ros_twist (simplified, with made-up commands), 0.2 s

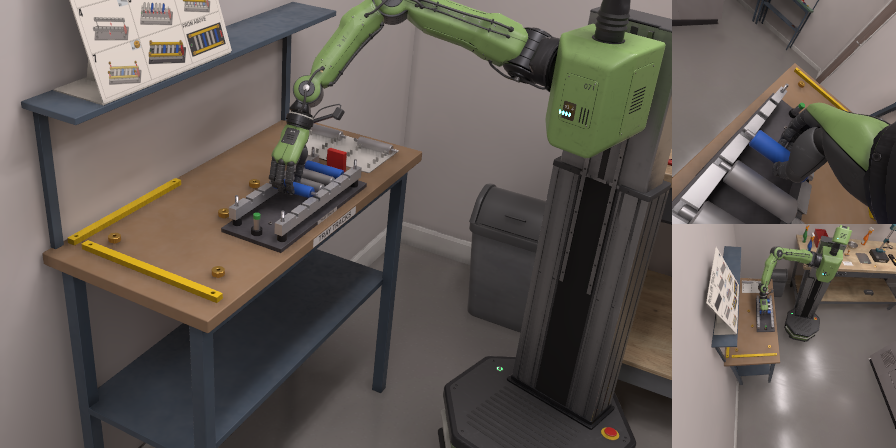R 509 -480 69, -8 -4 -100, 94 32 -8, 23, tips 14 27 124, 21 65 125, 4 65 126, -12 63 121. Base. Camera 1721 820 964, -63 -60 -49, -71 70 5

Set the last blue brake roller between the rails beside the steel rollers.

twist: {linear: {x: 0.000, y: 0.001, z: -0.033}, angular: {x: -0.08, y: 0.15, z: -0.02}}
gripper: {position: 0.007}
thumb: {thumb_x: 0.007, thumb_y: 0.000, thumb_z: 0.000}
index: {index_x: 0.000, index_y: 0.000, index_z: 0.000}
middle: {middle_x: 0.000, middle_y: 0.000, middle_z: 0.000}
ring: {ring_x: -0.001, ring_y: 0.007, ring_z: -0.001}
cmd_vel: {linear: {x: 0.000, y: 0.000}, angular: {z: 0.00}}
